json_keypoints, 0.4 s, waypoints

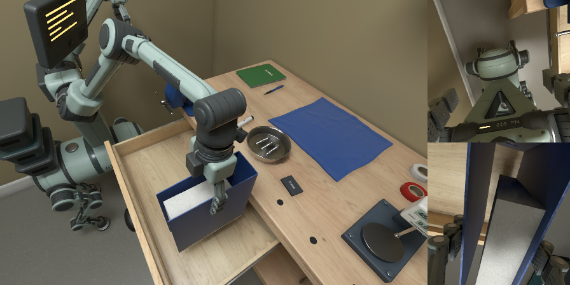R 284 -724 993, -9 0 -100, 0 -100 0, 71. L 331 -46 1101, 0 0 -100, 0 -100 0, 116. Camera 172 -909 1425, 37 54 -76, 85 -53 4
{"right": {"points": [294.7, -724.0, 1112.4, 284.0, -678.3, 992.9, 284.1, -769.5, 992.8]}, "left": {"points": [331.0, -46.1, 1220.6, 331.0, -114.0, 1100.6, 331.0, 22.0, 1100.7]}}

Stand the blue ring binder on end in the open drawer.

{"right": {"points": [296.6, -730.8, 1096.4, 286.6, -690.3, 976.8, 287.1, -771.8, 976.9]}, "left": {"points": [330.3, -44.6, 1221.0, 330.3, -112.6, 1101.0, 330.3, 23.4, 1101.0]}}
